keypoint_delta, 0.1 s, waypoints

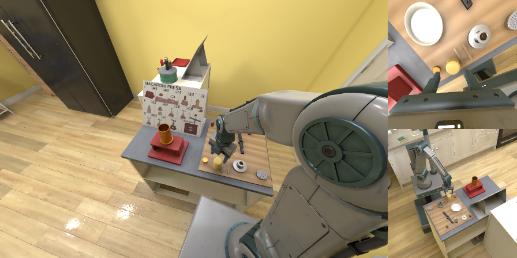R 121 550 322, -1 100 0, 73 0 -69, 60. Camera 1465, 0 74 67, 100 0 0

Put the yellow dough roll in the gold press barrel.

R501519500503500501502499499
